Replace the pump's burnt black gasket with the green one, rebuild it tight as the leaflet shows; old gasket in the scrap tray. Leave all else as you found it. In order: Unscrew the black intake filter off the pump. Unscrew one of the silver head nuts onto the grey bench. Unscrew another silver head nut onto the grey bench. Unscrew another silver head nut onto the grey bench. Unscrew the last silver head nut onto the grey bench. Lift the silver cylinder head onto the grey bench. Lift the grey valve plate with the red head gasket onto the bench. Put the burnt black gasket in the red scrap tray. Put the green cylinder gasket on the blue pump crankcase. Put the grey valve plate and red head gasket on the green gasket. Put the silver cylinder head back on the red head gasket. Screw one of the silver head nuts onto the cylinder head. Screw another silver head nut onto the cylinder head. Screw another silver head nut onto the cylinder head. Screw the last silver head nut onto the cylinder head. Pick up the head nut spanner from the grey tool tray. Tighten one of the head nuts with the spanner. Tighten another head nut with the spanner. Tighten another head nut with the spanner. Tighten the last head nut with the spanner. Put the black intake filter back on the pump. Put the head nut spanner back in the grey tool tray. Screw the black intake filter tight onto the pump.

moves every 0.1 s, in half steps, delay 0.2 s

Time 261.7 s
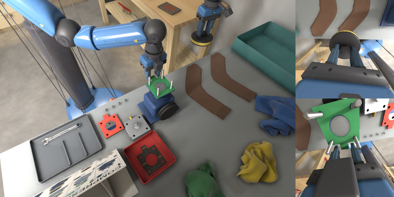C555 R505642377498600505414501449038e428594388 L567624429500600500407500463036e494577461

hold
R497462499499500503500
R497426499498500501500
R496418493498502489500
R485432484497502481507
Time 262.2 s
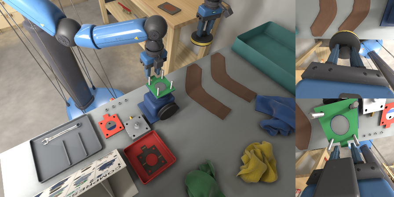C555 R505634376498600505414501449038e429593388 L567624429500600500407500463036e494577461

R465456468495500477500
R450478454493500478514
R438502445494500487500
R432524444493500497510
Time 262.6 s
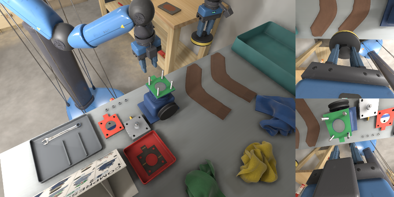C555 R499623370514599501415513450049e420600386 L567624429500600500407500463036e494577461

R436546449497500507500
R442560455501498516507
R443572461505498523500
R445578464506500524507
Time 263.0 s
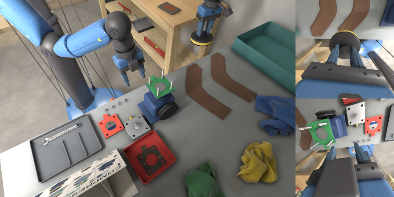C555 R484632358511599499415509449066e409606384 L566624429500600500407500463036e494577461

R448580465504500517500
R451578462499500506507
R451578462
R451578462499498498507
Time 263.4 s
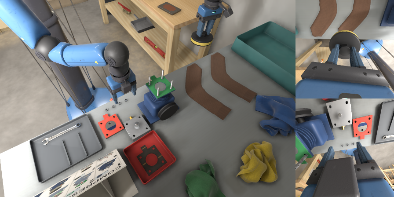C555 R473650350498600502414500449080e403608383 L567624429500600500407500463036e494577461

R454578463498498497500
R454578463496500498507
R454580463
R458574465
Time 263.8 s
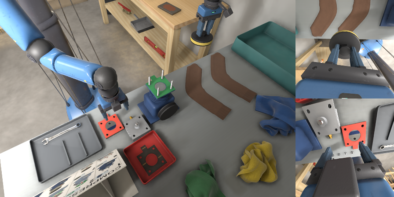C555 R462668342499600501415500448094e395611383 L567624429500600500407500463036e494577461

R472544480
hold
R500498500
hold
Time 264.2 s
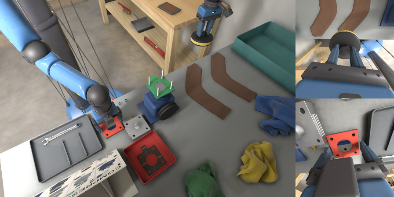C555 R456679337500600501414500448094e392612383 L567624429500600500407500463036e494577461

hold
R500502500
R501506497
R501510497
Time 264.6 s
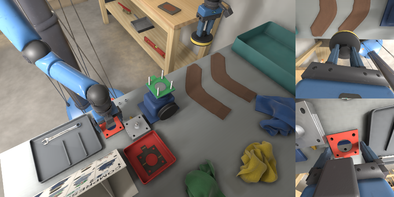C555 R457679337500600500414500448094e392612383 L567624429500600500407500463036e494577461

R500512500
R500512500
R500512500
hold
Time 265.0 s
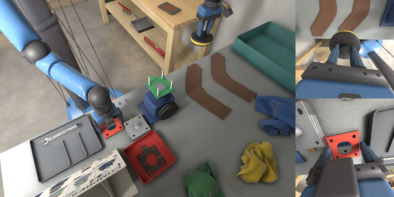C555 R457681337500600501414500448094e392611382 L567624429500600500407500463036e494577461

R500502500
R498500501499498498500
hold
hold
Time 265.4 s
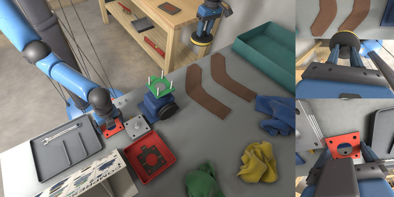C555 R457683337500600500415500448094e392612382 L567624429500600500407500463036e494577461

R500498500500500500460
R500500500500500500460
R500500500500500500460
hold
R500498500500500500490
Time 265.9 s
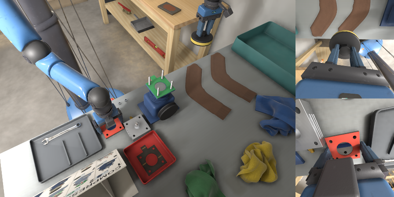C555 R457683337500600500415500447093e392612382 L567624429500600500407500463036e494577461

R500498500500502500490
R500498500498502501490
hold
R500498500500500500500
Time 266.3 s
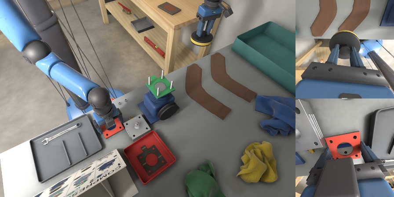C555 R457683337500600500415500448092e392612382 L567624429500600500407500463036e494577461

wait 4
R500472500
R501444502
R514428507
R526422514
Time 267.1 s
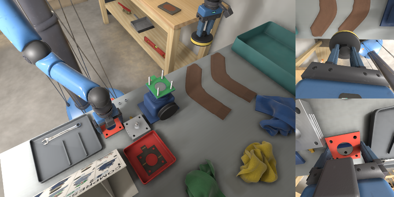C555 R457679337500600500415500448092e392612383 L567624429500600500407500463036e494577461

R538414518
R548412521
R550414522
R551414524
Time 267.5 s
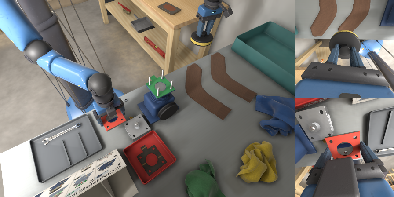C555 R463662340500600500415500448092e397610382 L567624429500600500407500463036e494577461

R550412525
R549414523
R553418523496500491500
R559424524493500483500
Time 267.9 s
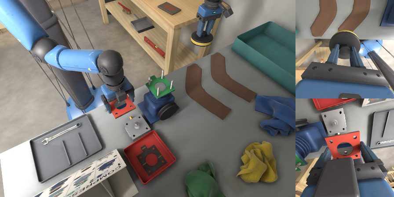C555 R475643345500600500415500448092e407606380 L567624429500600500407500463036e494577461

R564436528496500486500
R570450533498500494500
R575464537501500502500
R578476539504500509500
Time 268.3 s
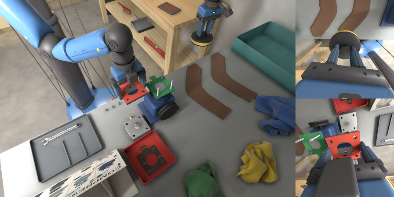C555 R488629351509600497415506448092e417600380 L567624429500600500407500463036e494577461

R582484542505500511500
R581490540504500509500
R559502531502500506500
R531512518
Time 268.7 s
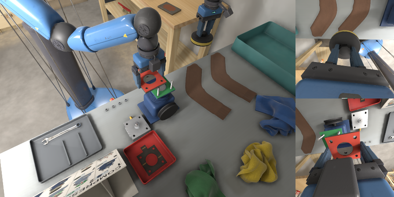C555 R507625359501600499414501448092e434587381 L567624429500600500407500463036e494577461

R509508506
hold
R497496499
hold
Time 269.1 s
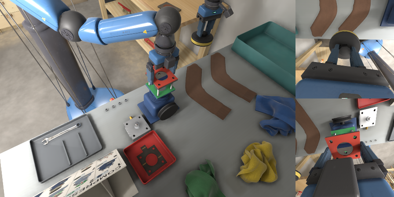C555 R513627363499600500414499448092e437584382 L567624429500600500407500463036e494577461

hold
R500498500
R498502501502500499500
R498504501
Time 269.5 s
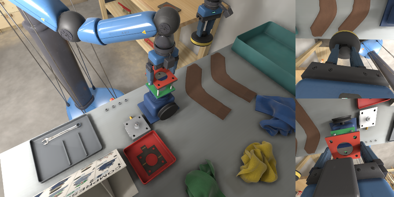C555 R513627363500600500414499448092e437584382 L567624429500600500407500463036e494577461

R496504501
R496504501
R498506501
R500502500
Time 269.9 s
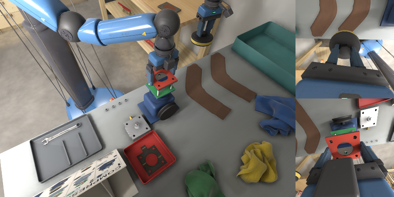C555 R513629363500600500414500448092e437584382 L567624429500600500407500463036e494577461

hold
hold
hold
R498508501
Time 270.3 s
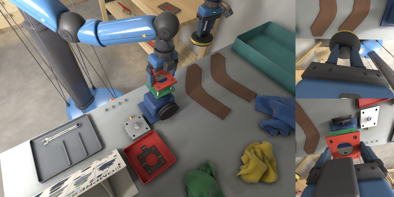C555 R513630363500600501414500448092e437584382 L567624429500600500407500463036e494577461

R498522501
R498528501
R500526500
R498524501
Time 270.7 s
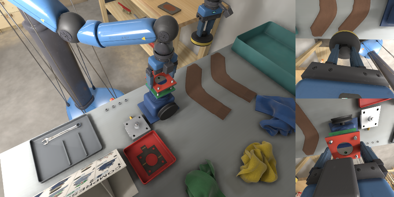C555 R513635363500600500414500448092e436585382 L567624429500600500407500463036e494577461

R497520499500500500500
R497514499
R498506501
hold
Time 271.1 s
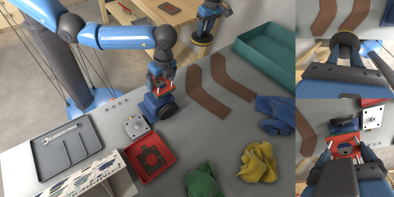C555 R513640363500600501414500448092e436585382 L567624429500600500407500463036e494577461

hold
R498498501
hold
R498502501501500502510
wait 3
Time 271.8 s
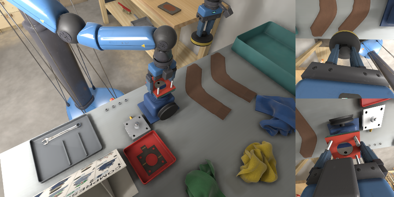C555 R513641363500600500414500448092e436585382 L567624429500600500407500463036e494577461

R500500500500500500500
hold
hold
hold
hold
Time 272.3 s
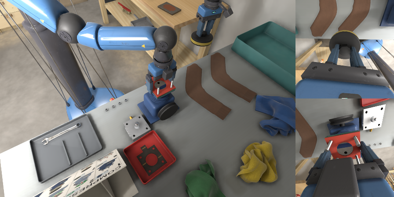C555 R513641363500600501414500448094e436585382 L567624429500600500407500463036e494577461

R500456500
R499416498
R492412491
R481428482500500500492
R465452461499500498500
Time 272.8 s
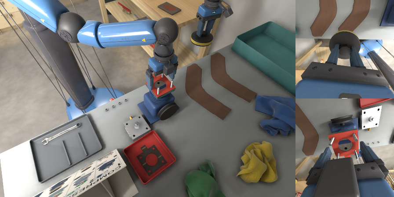C555 R513630362500600500414500448094e436584381 L567624429500600500407500463036e494577461

R451478444498500497484
R443506435498500497500
R440528434500500500492
R448550446501500504500
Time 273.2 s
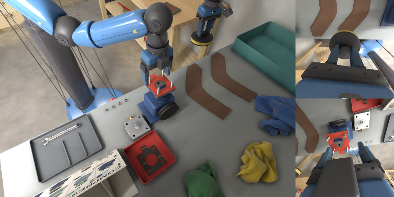C555 R505621353502600499414502448078e430589377 L567624429500600500407500463036e494577461

R460570457502500506492
R469586468
R476596475500500500492
R479602478
